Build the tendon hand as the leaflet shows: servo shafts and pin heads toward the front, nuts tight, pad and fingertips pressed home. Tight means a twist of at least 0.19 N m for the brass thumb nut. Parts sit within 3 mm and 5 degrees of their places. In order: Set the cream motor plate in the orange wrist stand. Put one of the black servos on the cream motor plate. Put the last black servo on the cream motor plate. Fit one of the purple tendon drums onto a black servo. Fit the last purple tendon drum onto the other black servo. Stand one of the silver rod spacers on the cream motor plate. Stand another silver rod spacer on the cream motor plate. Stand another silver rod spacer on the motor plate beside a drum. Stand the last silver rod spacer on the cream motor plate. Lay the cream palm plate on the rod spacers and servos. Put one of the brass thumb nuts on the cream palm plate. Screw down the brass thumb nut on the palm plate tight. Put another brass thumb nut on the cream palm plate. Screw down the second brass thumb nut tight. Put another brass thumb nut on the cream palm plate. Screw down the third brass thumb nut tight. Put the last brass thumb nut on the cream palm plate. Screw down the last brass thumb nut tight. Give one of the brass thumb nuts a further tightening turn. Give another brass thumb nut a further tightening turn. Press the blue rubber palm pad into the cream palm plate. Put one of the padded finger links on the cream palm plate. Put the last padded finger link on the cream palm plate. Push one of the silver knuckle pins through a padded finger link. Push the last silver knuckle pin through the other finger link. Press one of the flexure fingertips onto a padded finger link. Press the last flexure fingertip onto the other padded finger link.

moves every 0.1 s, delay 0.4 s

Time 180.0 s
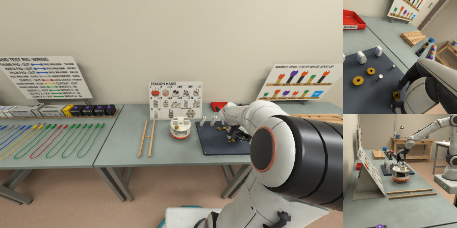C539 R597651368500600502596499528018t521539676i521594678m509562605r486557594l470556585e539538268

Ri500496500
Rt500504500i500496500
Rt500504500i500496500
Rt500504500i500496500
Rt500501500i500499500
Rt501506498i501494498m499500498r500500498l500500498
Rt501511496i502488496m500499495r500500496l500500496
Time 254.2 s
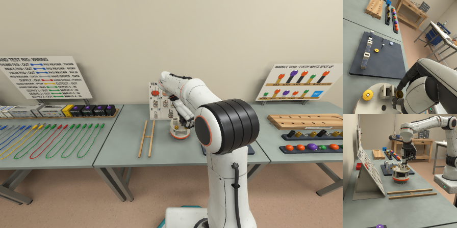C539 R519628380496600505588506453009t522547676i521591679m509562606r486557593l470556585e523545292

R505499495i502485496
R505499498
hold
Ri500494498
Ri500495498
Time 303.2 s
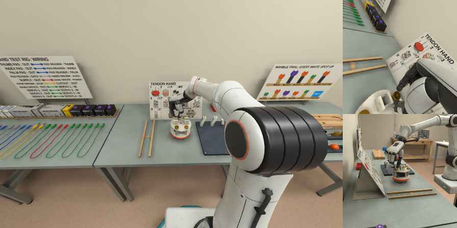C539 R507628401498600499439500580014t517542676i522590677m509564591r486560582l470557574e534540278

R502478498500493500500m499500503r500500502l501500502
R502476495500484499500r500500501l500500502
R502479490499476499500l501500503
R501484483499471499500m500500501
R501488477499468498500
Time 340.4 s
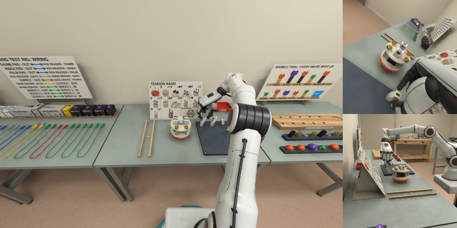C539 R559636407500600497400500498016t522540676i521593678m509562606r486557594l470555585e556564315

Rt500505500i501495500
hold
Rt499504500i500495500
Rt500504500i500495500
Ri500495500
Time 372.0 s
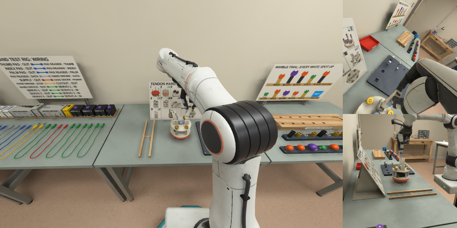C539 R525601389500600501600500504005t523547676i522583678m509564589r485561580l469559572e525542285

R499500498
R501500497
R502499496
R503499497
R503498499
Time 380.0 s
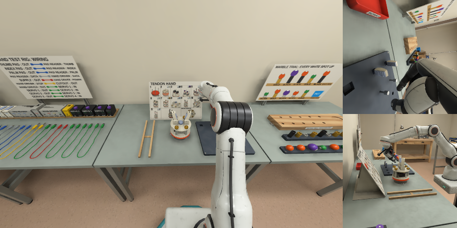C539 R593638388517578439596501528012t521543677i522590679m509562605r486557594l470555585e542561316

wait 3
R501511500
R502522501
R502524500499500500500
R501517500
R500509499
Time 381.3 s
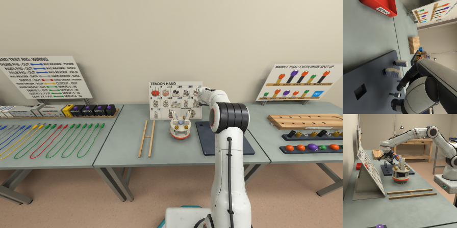C539 R594648388517577439596501528012t521543677i522590679m509562605r486557594l470555585e542564318

Rt500506499i501492499
Rt500506499i501493499
Rt500505500i501494500
Rt500500499i500499500
Rt501504498i501496498m500500498r500500498l500500499
Rt501508497i501492496m500499495r500500496l501500496
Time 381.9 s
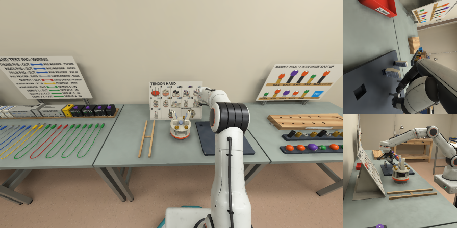C539 R594648389517578439596501528002t521549677i523582678m509562605r486557594l470555585e542564318

Rt501509498i501491497r500500496
Rt501509498m500500495r500500496l501501496
R501495499m500500495r500500496l501501496
R501489499r500501496
R501482500m500500496r500501496l500501497
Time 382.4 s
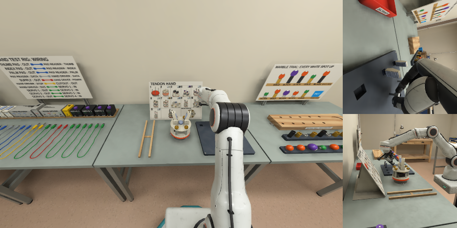C539 R594648389517578439596501528000t521550676i523580678m509562603r486557592l470555583e542564318

R500478499m500500496r500501496l500501497
R500482499
Rm500500496r500501496l500501497
hold
Rm500501497r499502498l500501498
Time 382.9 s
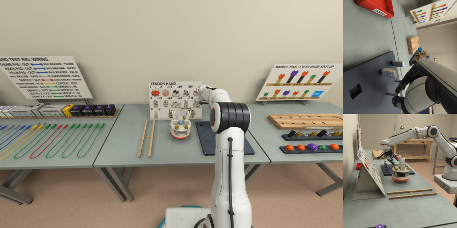C539 R594644389517578439596501528000t521551676i523580678m509562596r486557586l470557577e542563317

hold
R496492497504500500500m500502498r499502499l500501499
R488479494510501500500
R475472489517501500500
R461478484521501501500
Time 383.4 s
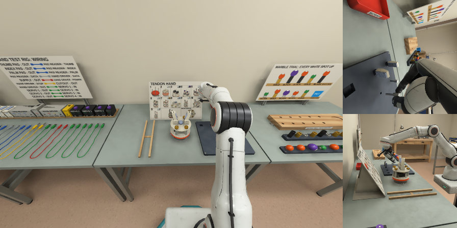C539 R594639389517578439596501528000t521551676i523580678m509562591r486559581l469558573e542562316

R452484480522501501500
R448486478524502501500
R448487477525502502500
R448488475525502502500
R447489474526502502500
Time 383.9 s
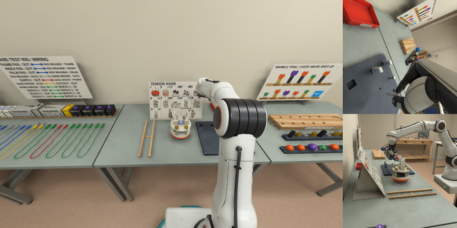C539 R580631385516591462596494526000t521551676i523580678m509565589r485560580l469559572e536546294

R445490474526502503500
R444491476525502503500
R442492478525502502500
R440494478526502502500
R439494479525501503500
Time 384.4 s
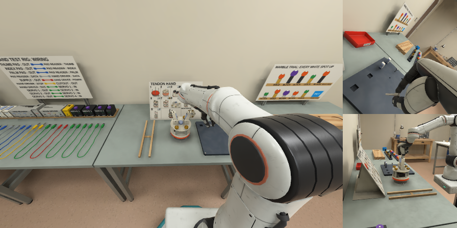C539 R554626376516599505597484519000t521551676i523580678m509565589r485560580l469559572e533537267

R441496483524501503500
R447503490524501503500
R457512500522501502500
R476518511517500502500
R493518518511500501500
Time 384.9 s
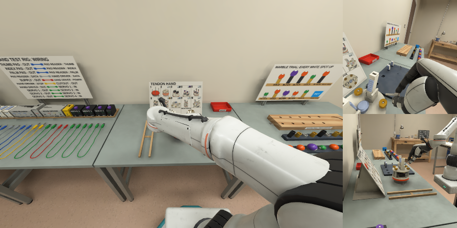C539 R519621366515582556598479505000t521551676i523580678m509565589r485560580l469559572e538537253

R501511513505500501500
hold
hold
hold
hold
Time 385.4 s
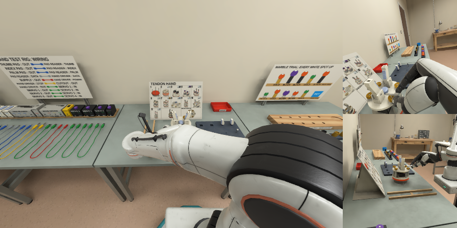C539 R504626369515560578598480496000t521551676i523580678m509565589r485560580l469559572e527537263

hold
R502500500
R502499501
hold
hold
R501500500
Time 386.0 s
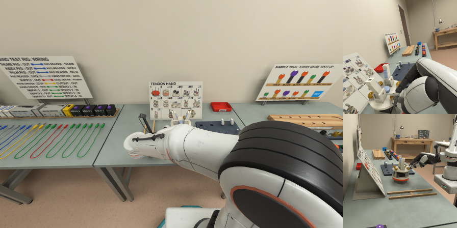C539 R504627370515560579598481496000t521551676i523580678m509565589r485560580l469559572e526537263

R500500504
R500499508501500500500
R500498506
R501498502
R501499500
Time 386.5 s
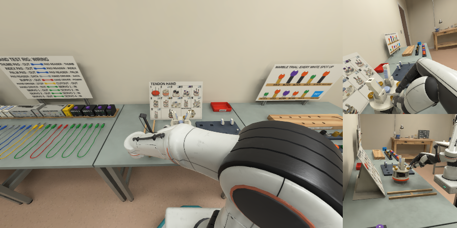C539 R504627371515560579598481496000t521551676i523580678m509565589r485560580l469559572e526537263

R500499501
R499500501
hold
R500501500
R501502500
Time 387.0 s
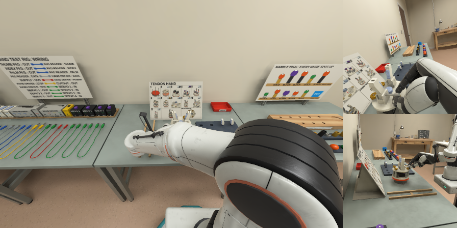C539 R504626373515559579598481496000t521551676i523580678m509565589r485560580l469559572e525538265

R502501500
hold
R501498502
R501498504
R501498503
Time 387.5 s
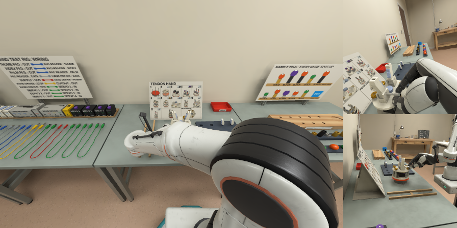C539 R504627374515559579598481496000t521551676i523580678m509565589r485560580l469559572e525538265

R502498501
R501498500
R500499500
R499500500
R499501500
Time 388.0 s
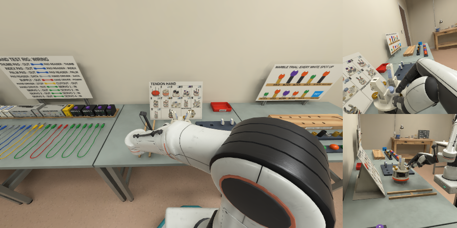C539 R504627375515559579598480496000t521551676i523580678m509565589r485560580l469559572e525538266

R500501500
R501501500
R502500500
R503500500
R502499501
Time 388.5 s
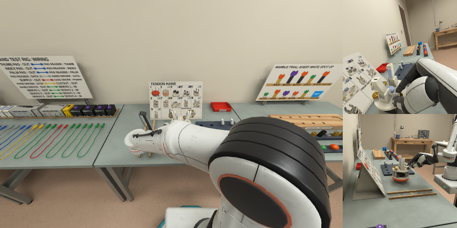C539 R503627375515559579598481496000t522551676i523580678m509565589r485560580l469559572e524538266

R501499502
hold
R501499500
hold
hold
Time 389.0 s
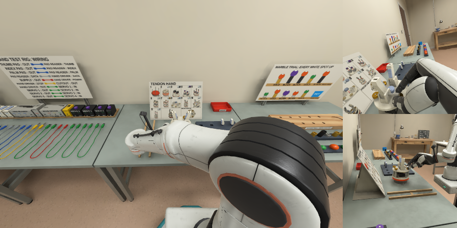C539 R504627376515559579598481496000t521551676i523580678m509565589r485560580l469559572e524538266

R501499507499500500500
R500499514498499500500
R501499514
R501498510499499501500
R501499505
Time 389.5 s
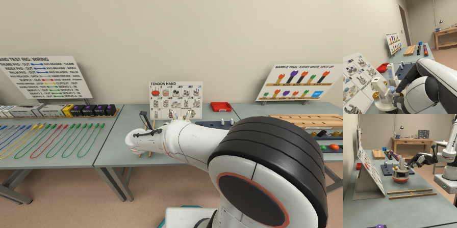C539 R504627376515559579598480496000t521551676i523580678m509565589r485560580l469559572e524538266

Rt501508498i501493498r500501499l501500500
R500499504
hold
hold
Rt500505498i500498498m499498503r500499503l501499503
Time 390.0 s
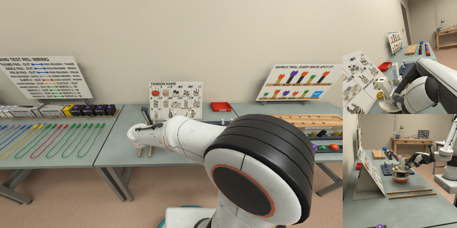C539 R504627381514561578598481498000t522552676i523577677m510565590r486560580l468559572e523538268

Rt500497500i499506500m499497510r500498507l502497507
Rt499492501i498511501m499500510r500495511l501498507
Ri498511501m499499511r500497510l502497508
Rr500499507l502499506
hold
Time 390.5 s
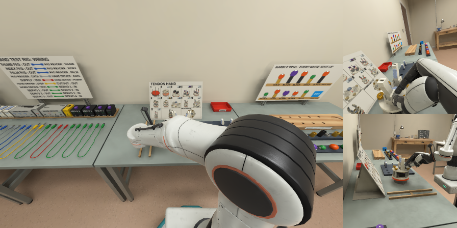C539 R504626381514561578598481498000t522551676i524578677m510564592r486560581l468558574e523538268

hold
Ri499500500
hold
hold
R500487489500500499500t500499500i499501500
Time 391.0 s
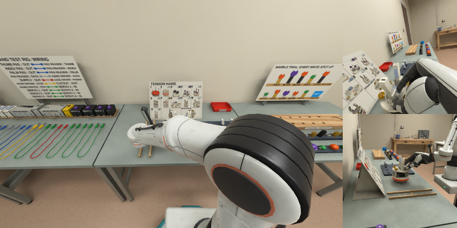C539 R504626382513561578598481498011t521544677i522590678m509562605r486557594l470555584e523538268

R502476479500499499500
R526479485500498498500t501499500
R553493498499497496500
R566505505499497495500
R567512505499497495500
R565514506496497496500
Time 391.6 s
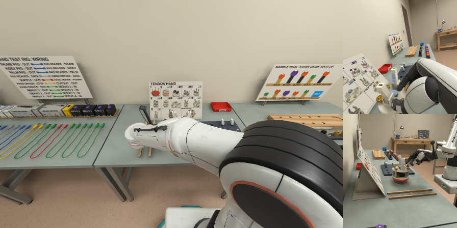C539 R505620376513561578598480500012t521543677i522590678m509562605r486557593l470556584e527537264

R563512507491498496500
R556509508482500495500
R550506508475501495500
R547504509472501496500
R546504509471500497500
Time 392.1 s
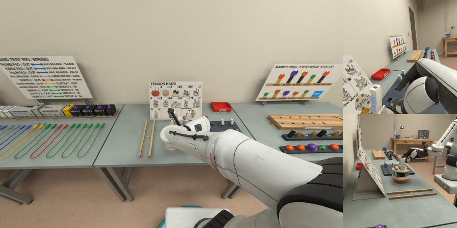C539 R539625379511565575596473508012t522542677i522590678m509562605r486557593l470556584e538537250

R545504510471500497500
R545505513470501497500
R546507515469503497500
R545508515470503498500
R544509513472502498500
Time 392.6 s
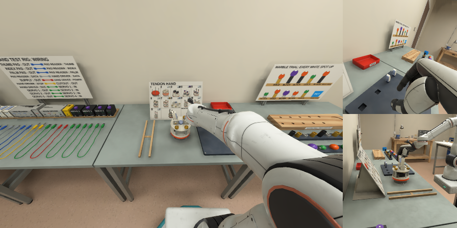C539 R565629382515592537594476523012t522542677i522590678m509562605r486557593l470556584e536537253

R543510511473502498500
R543511511474502497500
R541511510475502497500
R539511509476502497500
R536511508478502498500
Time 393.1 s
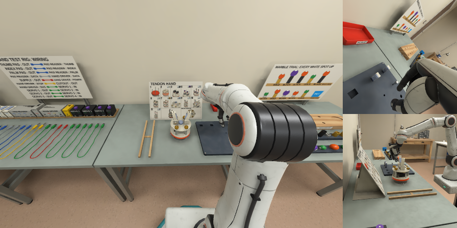C539 R592634386516596477595491530012t522542677i522590678m509562605r486557593l470556584e540544291

R524508505485501498500
R509503501
hold
hold
hold
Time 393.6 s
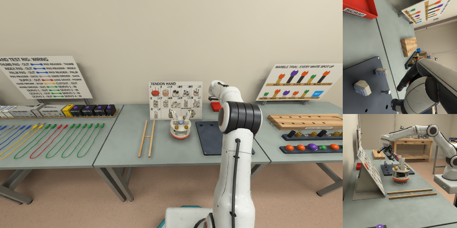C539 R611639389516578440596501527012t522542677i522590678m509562605r486557593l470556584e549564317

hold
hold
R499499498
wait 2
R500510499
R500520499500500501500
